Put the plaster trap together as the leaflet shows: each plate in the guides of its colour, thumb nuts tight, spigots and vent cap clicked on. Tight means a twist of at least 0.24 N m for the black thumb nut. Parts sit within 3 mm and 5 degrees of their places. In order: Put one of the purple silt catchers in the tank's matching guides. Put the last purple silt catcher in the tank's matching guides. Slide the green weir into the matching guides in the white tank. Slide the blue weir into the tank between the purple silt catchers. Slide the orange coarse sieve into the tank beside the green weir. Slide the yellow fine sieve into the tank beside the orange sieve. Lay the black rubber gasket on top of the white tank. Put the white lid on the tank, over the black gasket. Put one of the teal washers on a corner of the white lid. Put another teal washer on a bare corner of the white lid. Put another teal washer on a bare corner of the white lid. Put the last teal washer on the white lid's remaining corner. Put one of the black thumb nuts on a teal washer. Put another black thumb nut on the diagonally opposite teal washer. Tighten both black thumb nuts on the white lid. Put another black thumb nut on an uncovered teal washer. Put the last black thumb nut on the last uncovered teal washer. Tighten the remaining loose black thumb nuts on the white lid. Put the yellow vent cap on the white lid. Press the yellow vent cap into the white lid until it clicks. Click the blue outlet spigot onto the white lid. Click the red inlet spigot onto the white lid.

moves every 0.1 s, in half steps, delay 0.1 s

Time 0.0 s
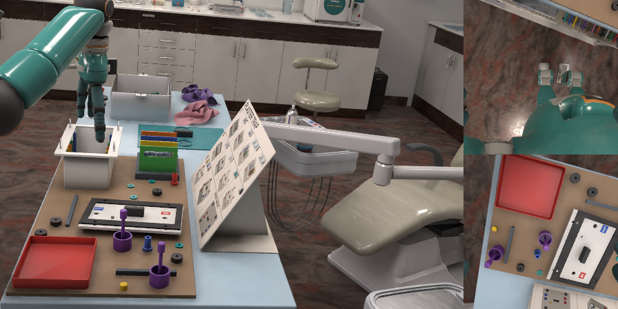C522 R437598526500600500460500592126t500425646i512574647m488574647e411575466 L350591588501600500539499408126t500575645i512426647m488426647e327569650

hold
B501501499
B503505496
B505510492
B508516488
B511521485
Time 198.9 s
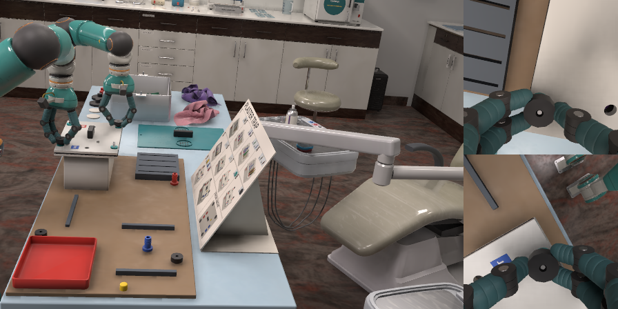C522 R398642612500600500406500535015t500483644i512516646m488516646e405565540 L428643657501600501403501474015t500518645i512485646m488486646e377590711

Rt500521491i500483493m500482492 Lt500479490i500519492m500517492
Rt500507497i500494498m500494498 Lt500493498i500507498m500506498
Rt500499500i500501500m500501500 Lt500501500i500499500m500499500
Rt500498500i500502500m500502500 Lt500502500i500498500m500498500
Rt500497500i500503500m500503500 Lt500503500i500497500m500498500
Rt500496500i500503500m500504500 Lt500504500i500497500m500497500
R500500500t500494500i500505500m500507500 Lt500506500i500493500m500492500
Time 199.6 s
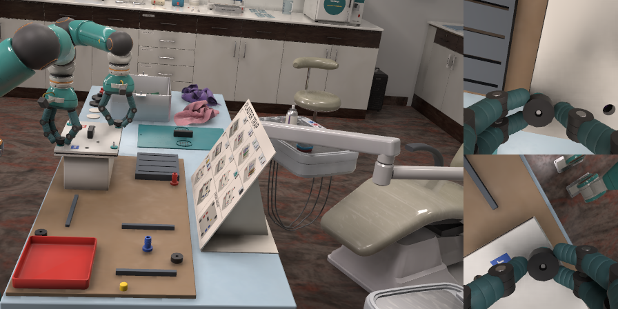C522 R398642612500600500407500536021t500480645i512520646m488518647e405565540 L428643657501600500403501474021t500520645i512482647m488482647e376590712

Rt500496500i500505500 Lt500504500i500492499m500492499
Rt500497501i500503500m500504500 Li500495500m500492500
Li500499500m500498500
R500500500500492500500 L500500502500492500500
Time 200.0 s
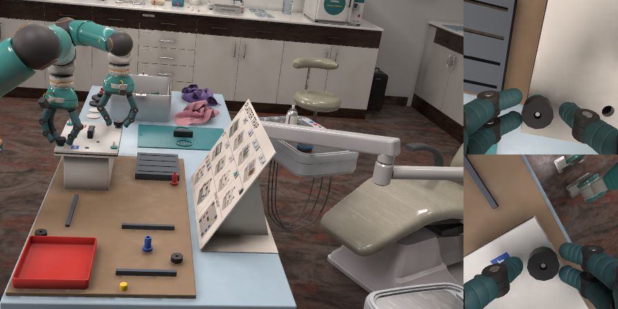C522 R398642612500600500406500535033t500475645i512525646m488524647e405565540 L428643657500600500403500474034t500525645i512475646m488474646e377590711

R500500500500454500500 L500500500500458500500m500502500
R500500502500412500500 L500500500500420500500
R500500502500392500500 L500500498500402500500e498488496
R500500502500388500500 L502498498500400500500
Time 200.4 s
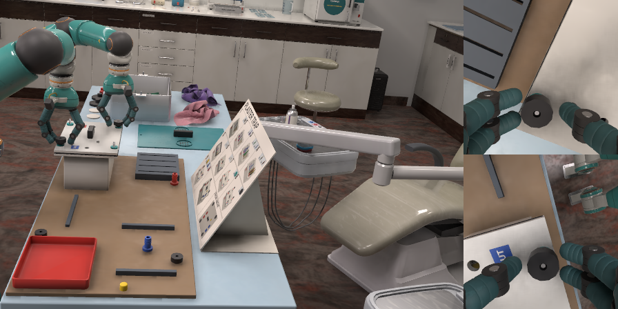C522 R398642612500600500400500492033t500474646i512525646m488525647e409571540 L428643657500600500421500439033t500525645i512476647m488475646e376589711

R500500500502386500500 L502498498500398500500
R498502500502386500500e518532499 L500500500502398500500
R498500502500386500500 L500500500502398500500e496486496
R498500502500386500500 L500500500500398500500
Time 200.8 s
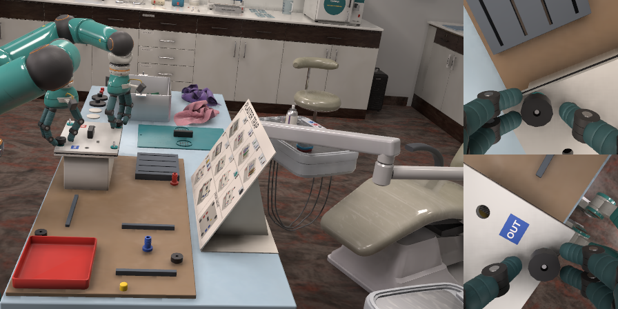C522 R398642612500600500431500427033t500474646i512525646m488525647e412576539 L428643657500600500475500403033t500525645i512476647m488475646e376588711

R498500502502386500500 L502500500500396500500
R498502500502386498500e512526503 L502500500502398500500
R498500500500388498500 L502500500502400500500
R498500500500388500500 L500498502500398498500e492484498
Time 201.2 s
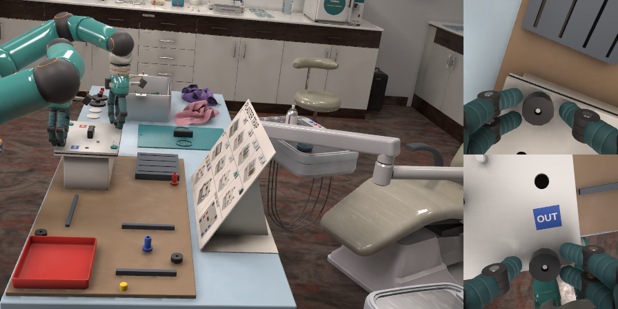C522 R398642613500600500509500400033t500474646i512525646m488525647e416583540 L428643656500600500549500413033t500525645i512476647m488475646e376586710

R500500500500386500500 L500500502500398500500
R500500498500386500500 L502500500500398500500
R498500498500386500500 L502502500502398500500
R498500500502388500500e508524502 L500500502502398500500
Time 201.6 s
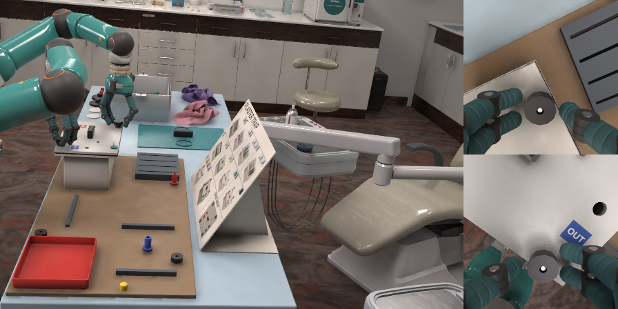C522 R397642612500600500586500449033t500474646i512525646m488525647e419591541 L428643657500600500598500480033t500525645i512476647m488475646e375583709

R500500500502386500500 L500500502500398500500
R500500498500386500500 L500500502500398500500e494486496
R500500498500388498500 L500500502500398500500
R500500498500396498500t500505500i500496500m500496500 L498498500500406500500t500497500i500504500m500504500
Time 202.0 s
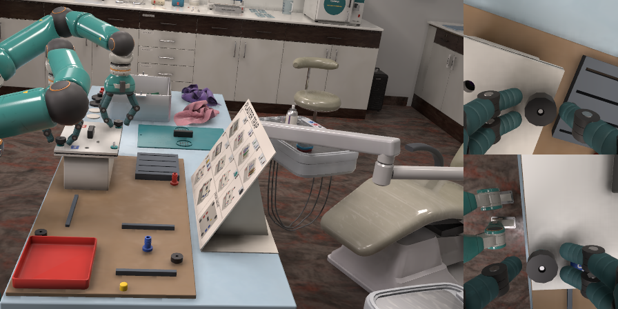C522 R397642612499600500598500521033t500474646i512525646m488525647e420596542 L428643657500600500590500545033t500525645i512476647m488475646e374581709

R500500500500434500500i500495500m500495500 L498500500500440500500t500496500i500505500
R500500500500476500500t500506500m500495500 L500500500i500505500m500505500
Rt500505500i500495500m500495500 Lt500496500i500505500m500505500
Rt500506500i500495500m500495500 Lt500496500i500505500m500505500
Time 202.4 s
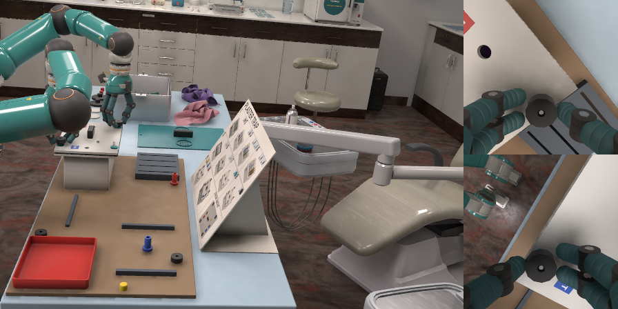C522 R397642612500600500575500566025t500479646i512521646m488521647e421599542 L428643657500600500561500579026t500522645i512480647m488479646e373580709

Rt500500499m500495500 Lt500501500i500505500m500505500
Ri500495500m500500499 Li500505500m500505500
Rt500499499i500495500m500500499 Lt500499500i500501500m500501500
Rt500501500i500500499m500498500 Lt500486496i500507497m500507497
Rt500512496i500494497m500490497 Lt500475490i500515493m500515493
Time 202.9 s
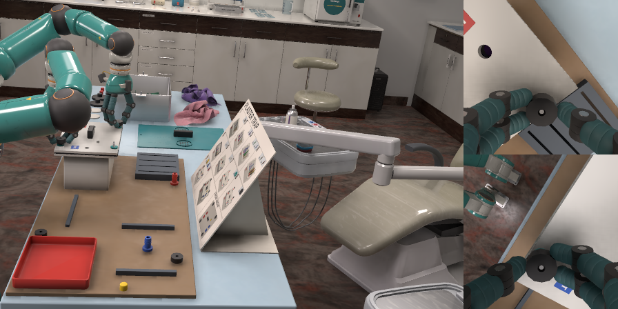C522 R397642612500600500576500566021t500479645i512516647m488519646e421599542 L428643657500600500561500579021t500522645i512484647m488484647e373580708

Rt500519493i500488495m500485495 Lt500469484i500522489m500522489
R500500500t500516493i500489496m500487495 Lt500471485m500521490
R500500500500508500500t500518492i500487495m500485494 L500500498500506500500i500522490m500522491
R500500500500546500500t500521491i500486495m500483494 L500498498500542500500
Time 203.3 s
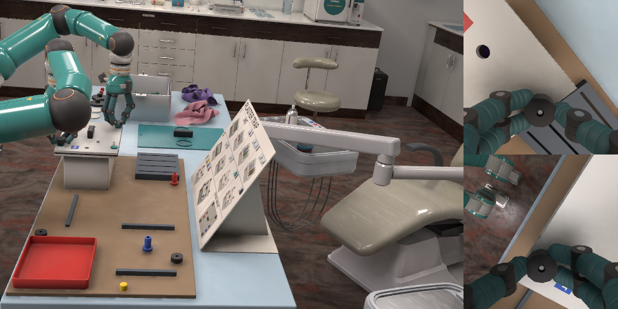C522 R397642612500600500576500565017t500481645i512515646m488517646e421599542 L428643657500600500561500579016t500518645i512486646m488485646e373580709

R500500502500588500500i500485494m500483493e494474494 L500498498500580500500m500521491e502502500
R500500502500608502500t500521490m500482493 L500500498500598500500
R500500502500614502500t500523489i500484493m500481492 L500500498500602500500
R500500502500614500500t500525487i500482492m500479491 L500500498498602500500
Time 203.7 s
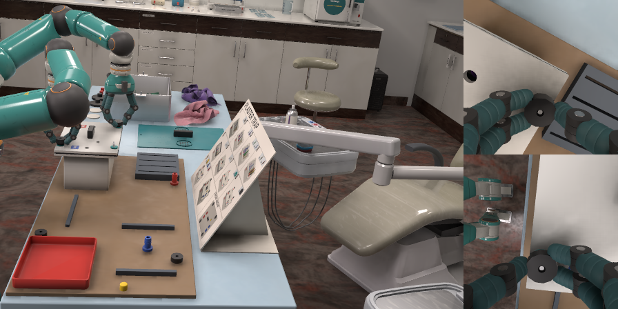C522 R397642612500600500598500517016t500482645i512514646m488517646e420595542 L428643657500600500591500541016t500518645i512485646m488485646e374581709

R500500502500614500500t500528486i500480491m500476490e488466495 L500500496498602500500
R500500502500614500500 L500500496500602500500
R500500502500614502500t500527486 L500500496500604500500e504506500
R500500502500614502500i500479491m500476489 L498500496498602500500
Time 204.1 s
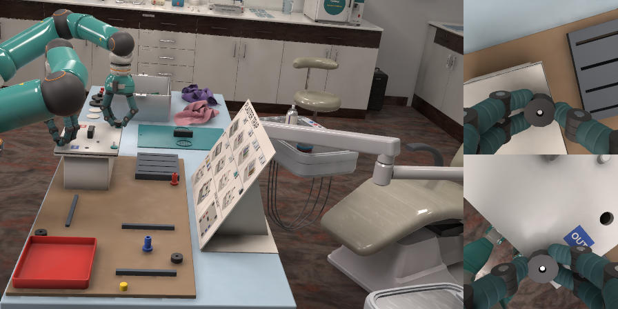C522 R397642612500600500571500430015t500483644i512514646m488517646e417587540 L428643657500600500591501459016t500518645i512485646m488485646e375584709

R500500502500612500500 L498500496498602500500
R500500502500614500500e486466497 L498500496498604500500e502506502
R500500502500614500500 L498500496498602500500
R500500502500614500500 L498500496498602500500
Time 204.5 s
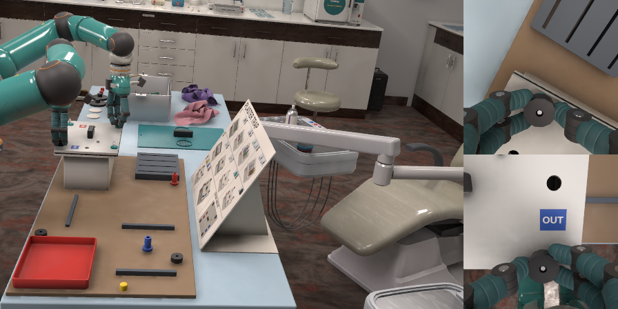C522 R398642612500600500505500400015t500483644i512515646m488517646e416583540 L428643657500600500546500411016t500518644i512485646m488485646e376586710

R500500502500612500500 L498500496498602500500
R500500502502614500500e482466497 L498500496498602500500e500506502
R500500502502614500500 L496500498498602500500
R500500502500612500500 L496500498498604500500
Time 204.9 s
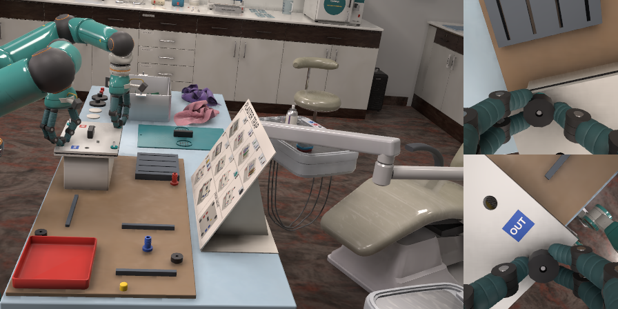C522 R398642612500600500429500430015t500483644i512515646m488517646e412576539 L428643657500600500473500404015t500518644i512485646m488485646e376588711

R500500502500612500500e478466505 L498500498498602500500i500524489m500523490
R500500502500614500500 L498500498500602500500
R502500502500606500500 L496500498500596502500e502504500
R502500502500568500500 L498500498498562502500
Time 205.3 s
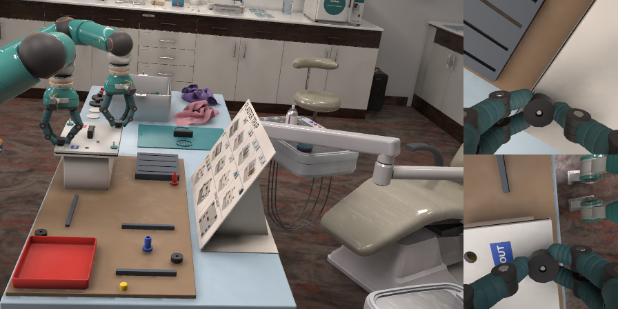C522 R398642612500600499400500506015t500483644i512515646m488517646e408569539 L428643657501600500414501449015t500517644i512485646m488485646e376590711

R502500504502524498500 L498500498498522502500
hold
hold
R502500504t500520491i500483493m500482493 Lt500479491i500518493m500518493
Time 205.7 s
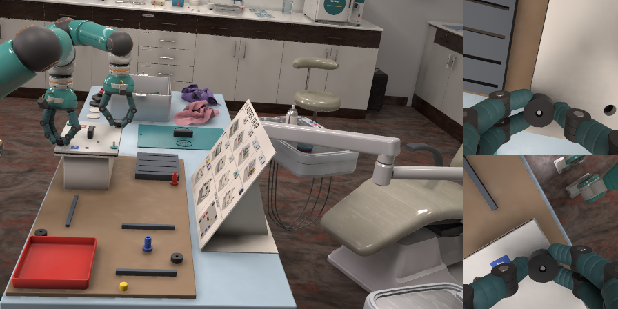C522 R398642611500600500406500535016t500482645i512515646m488517646e406566539 L428643657501600500403501474016t500518645i512485646m488484646e376590712

Rt500507497i500494498m500493498 Lt500493497i500506498m500506498
Rt500499500i500501500m500501500 Lt500501500i500499500m500499500
Rt500498500i500502500m500502500 Lt500502500i500498500m500498500
Rt500497500i500503500m500503500 Lt500503500i500497500m500498500
R502500502500500500500t500497500i500504500m500504500 Lt500504500i500497500m500497500
R502500502t500494500i500508500m500505500 Lt500505501i500493500m500494500
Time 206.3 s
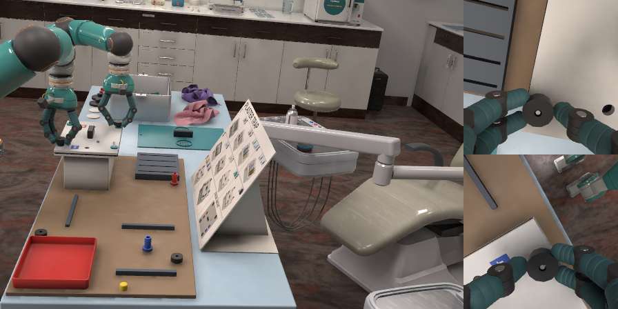C522 R398642612500600500407500536023t500479645i512518646m488520646e406566540 L428643657500600500403500474023t500521645i512481647m488481647e376590712

Rt500496500i500508500 Li500493500m500493500
Li500495500m500494500
Ri500502500 Li500499500m500498500
R500500500500492500500 L500500500500492500500t500501500
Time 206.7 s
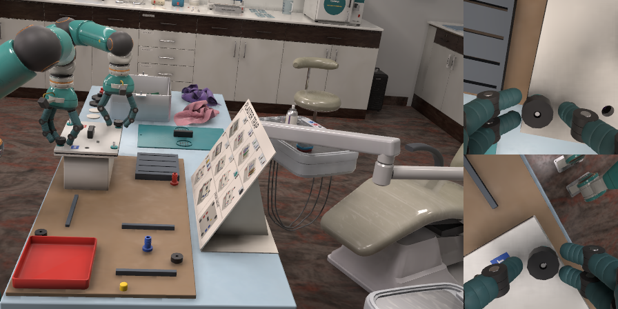C522 R398642612500600500407500536032t500475645i512526646m488524646e406566540 L428643657500600500403500474033t500525646i512475647m488474647e377590711

R500500500500452500500i500499500 L500500500500456500500m500501500
R500500500500410500500t500499501e516522499 L500500498500416500500m500501500
R500500502500392500500 L502500498502396500500
R500500502500388500500 L502500500502392500500
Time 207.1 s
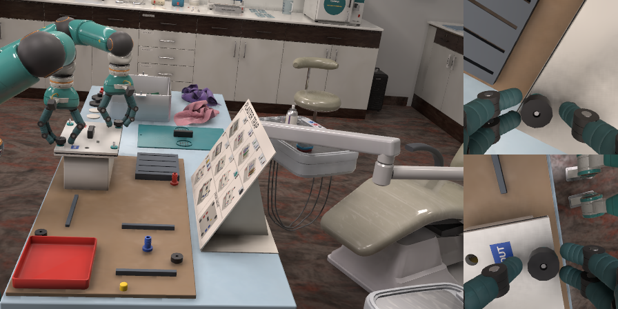C522 R398642612500600500402500481033t500474645i512525646m488524646e409571539 L428643656500600500429500429033t500525646i512476647m488475647e377589711

R500502502500388500500 L500500500500392500500e496488498
R498500502502388500500 L500500500500392498500
R498500502502386500500 L500500500502392500500
R498502500500388500500 L502502500500394500500e498490496
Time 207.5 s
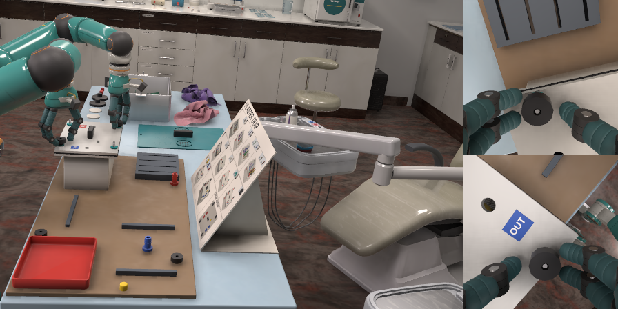C522 R398642612500600500439500420033t500474646i512525646m488524646e412576539 L428643657500600500492500400033t500525646i512476647m488475647e376587711

R498500500500388498500e512526505 L502500500500392500500
R498500500502386498500 L500498500502392500500
R498500500502386500500 L502498500502392500500
R500500500500388500500 L502500500500394500500e498490496
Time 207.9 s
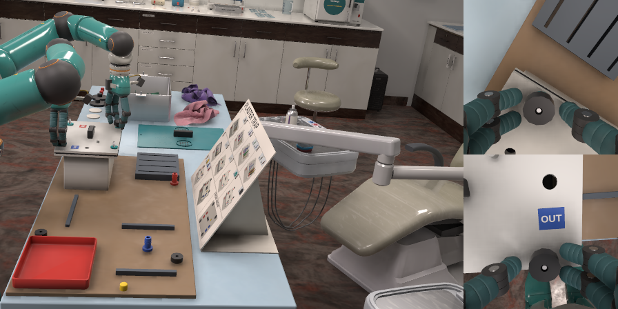C522 R398642612500600501519500402033t500474646i512525646m488524646e416583540 L428643657500600500565500424033t500525646i512476647m488475647e376585710

R500500500500388500500 L502500502500392500500
R498500500500388500500e508522504 L500500502500392500500
R498500500500386500500 L498500502502392500500
R498500498500386498500 L500500500502392500500
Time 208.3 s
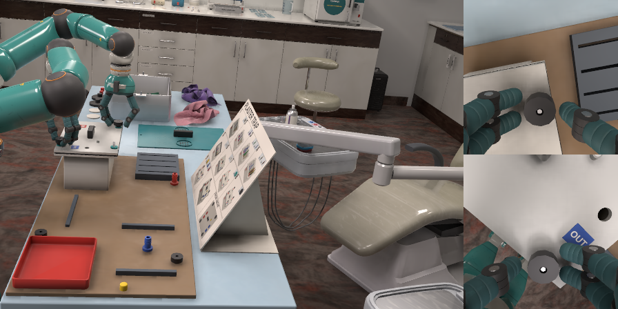C522 R397642612500600500586500448033t500474646i512525646m488524646e418590541 L428643657500600500600500495033t500525646i512476647m488475647e375583709

R500502498500388500500 L500502500500392500500e494486496
R500500498500388500500 L500500502500392500500
R500500498502386500500 L498498502502392500500
R500500498502386500500e506524500 L500500500502392500500
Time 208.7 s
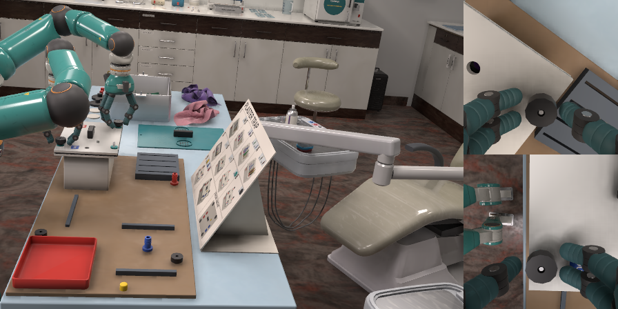C522 R397642612500600500592500539033t500474646i512525646m488524646e420598542 L428643657500600500566500575033t500525646i512476647m488475647e374580708

R502500500500386500500e500498498 L500500500500392500500
R502500500500394498500t500505500i500497500m500496500e498492500 L498500500500398500500t500495500i500504500m500505500
R500500500500434498500t500506500i500496500m500495500 L498500502500436500500i500505500
R500500500500476500500i500496500 Lt500495500i500505500m500505500
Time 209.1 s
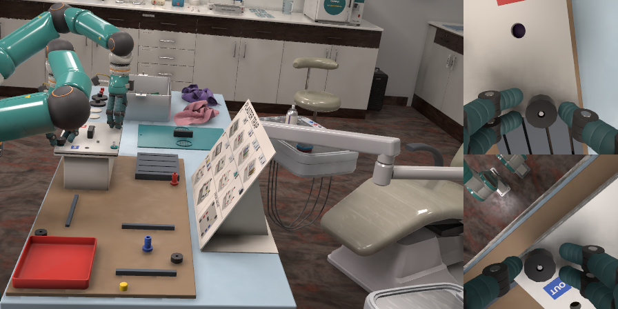C522 R397642612500600500547500588030t500476646i512524646m488523646e421598542 L428643657500600500508500600029t500523646i512477647m488477647e373579708

R500500500t500506500i500496500m500495500 Lt500500499i500505500m500505500
R500500500500500500500t500501499i500496500m500495500 L500500500500500500500t500501500i500505500m500505500
Rt500500499i500496500m500495500 Li500505500m500505500
Ri500496500m500498500 Li500505500m500505500
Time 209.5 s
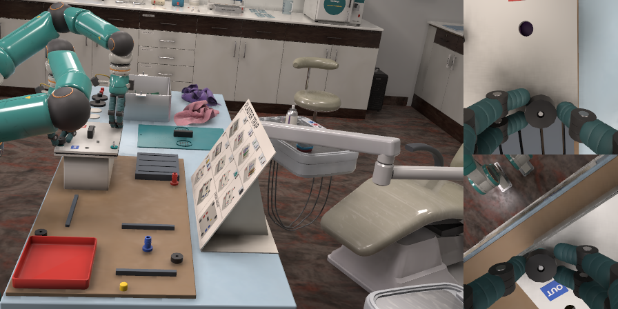C522 R397642612500600500543500590022t500479646i512518646m488517647e421598542 L428643657500600500503500600022t500523646i512484647m488483647e373578708

Ri500496501m500501500 L500500500i500505500m500501500
Ri500496501m500501500 Lt500488496i500508497m500509497
Ri500495500 Lt500477491i500516493m500517493
Rt500505499i500496499m500495499 Lt500469484i500523488m500524488
Rt500512496i500491496m500489497 Lt500471485m500523489
R500500500500508500500t500515495i500490495m500488496 L500498500500508500500t500476489i500519491m500520491
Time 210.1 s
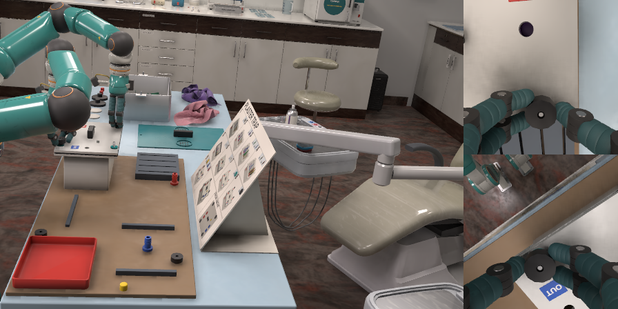C522 R397642612500600500543500590019t500479645i512515647m488517647e421598542 L428643657500600500503500600017t500520645i512486646m488485646e373579708

R500500500500546500500t500517493i500488494m500488495 L502498500500542500500t500478491i500517493m500519492
R498500500500588500500t500519492i500486494m500486494e494476494 L502498500500580500500t500479491i500516493e502504500
R498500500500608502500t500520491i500485494m500485494 L502498498500598498500t500478491i500517493
R498500502500614502500t500520491m500484494 L504498498500602498500t500475488i500519491m500521490
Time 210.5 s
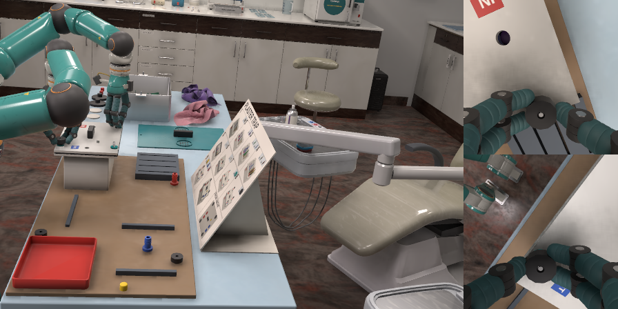C522 R397642612500600500577500563016t500481645i512514646m488515646e420596542 L428643657500600500542500591017t500520645i512486646m488485647e373579708

R498500502500614502500t500521491i500483493m500483493e492470498 L504500498500602500500t500472486i500521490m500523489
R498498502500614500500t500524489i500481492m500480492 L504500496498602500500t500471485i500523489m500524488
R498500502500614500500t500526487i500479490m500478490 L502498496498604500500
R500500504500614502500t500527486i500477489m500477489e488468497 L502498496500604500500e506510500
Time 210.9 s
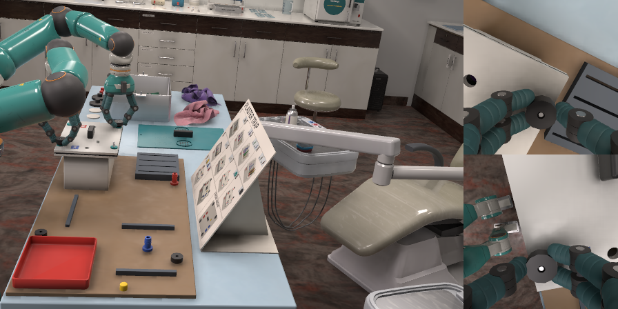C522 R397642612500600500596500474015t500482644i512514646m488515646e418588540 L428643658500600500596500529017t500520645i512487646m488485646e374582709

R500500504500614502500 L502498494500604500500
R500498504500614500500 L500498492498604500500e504506500
R500498504500614500500 L500498492498604500500e502502500
R500500504502612500500 L498498492498602500500
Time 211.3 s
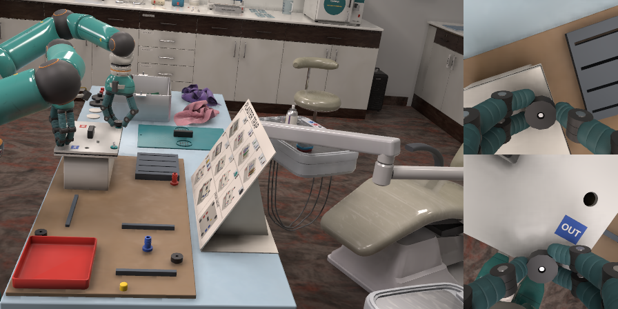C522 R398642612500600499554499416015t500482644i512514646m488516646e416583540 L429643658500600500593501464017t500519645i512487646m488485646e375584710

R500498504502614500500 L498500492498604500500
R500498504502614500500e482466499 L496500492498604500500
R500500504500612500500 L496500492498604500500
R502500504500614500500 L494500494498604500500
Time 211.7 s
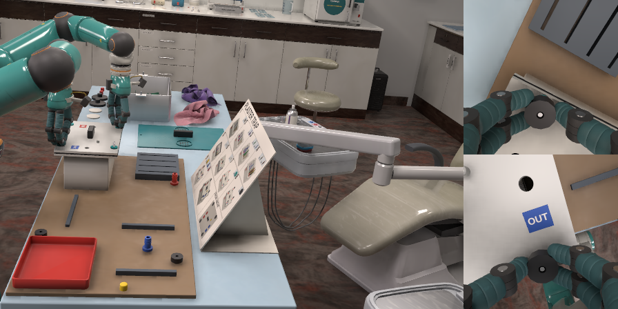C522 R398642612500600500473500404015t500483644i512514646m488516646e413577539 L429643657500600500543500410016t500519644i512485646m488485646e376586710

R502500504502616500500e478464501 L496498496498604500500e502506502
R502500502502616500500 L496498496498606502500t500473487i500525488m500523489
R502500502500614500500 L496500496498604502500
R502500502500606500500 L496500496498596500500e502508502
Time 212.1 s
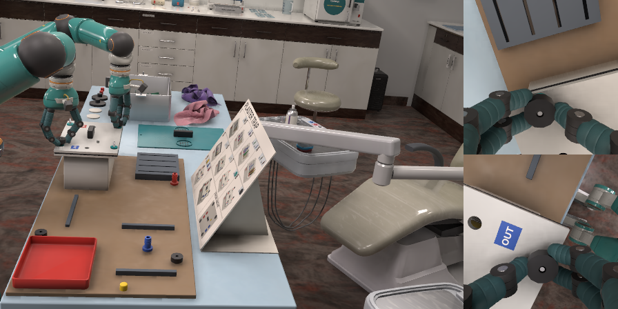C522 R398642612499600500410499456015t500483644i512514646m488516646e408569540 L428643657500600500469500405016t500518644i512485646m488486646e376588711

R502500504500568498500 L496500496500562500500
R502498504502526498500
L496500496498506502500
hold
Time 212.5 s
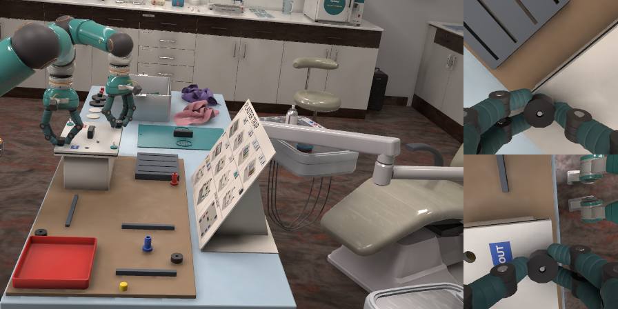C522 R398642612500600500400499495015t500482644i512514646m488516646e405565540 L428643657501600501438501422015t500518644i512485646m488486646e376589711

hold
R502500504500526498500 L496498496500524502500
R502500504500550500500 L496498496500546502500
R502498504500560500500 L496500496498554500500
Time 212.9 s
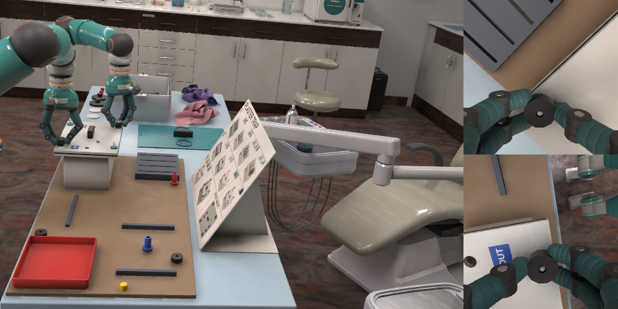C522 R398642612500600499400500507015t500482644i512514646m488516646e405565540 L428643657500600501430501429015t500518644i512485646m488486646e376589711

R502500502500562498500e494492502 L496500496498556500500e498500500
R502500502500562498500 L496498498500556502500
R504498502502558500500 L496500496500552502500t500474487i500527487
R504500504502538500500 L496500496498534502500
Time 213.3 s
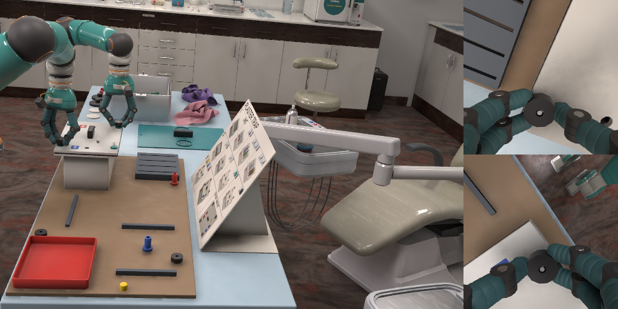C522 R398642611499600499412500548015t500482644i512514646m488516646e403562541 L428643657501600501408501460015t500518644i512484647m488487646e376590711

R504500504500516498500
L496500496500506502500
hold
Rt500520491i500482492m500481492
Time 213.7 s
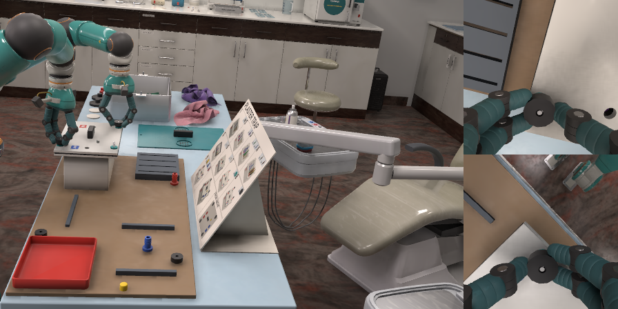C522 R397642611499600499418500557015t500482644i512514646m488516646e402561541 L428643657501600500405501469015t500518644i512484647m488487646e376591712

Rt500507498i500494498m500493498
Rt500499500i500501500m500501500
Rt500498500i500502500m500502500
R504500502t500497500i500503500m500503500
Rt500496500i500504500m500503500
